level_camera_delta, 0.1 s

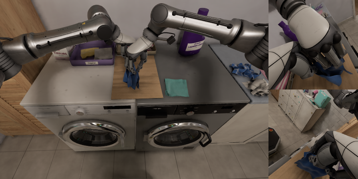R 10 394 459, 0 100 0, -93 0 -37, 0, tips 18 46 132, 24 61 134, 6 63 135, -12 59 131. L -21 394 529, 0 100 0, -93 0 -38, 0, tips 18 -46 132, 24 -61 135, 7 -63 135, -11 -59 132. Base. Head 0 49. Camera 552, 0 76 66, 100 0 0

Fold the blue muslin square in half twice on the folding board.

R495500493500486500500t500512495i499492497m500494498r500500500 L487501490500487500499t501488495i499509497m500505498r500500500 B500500500
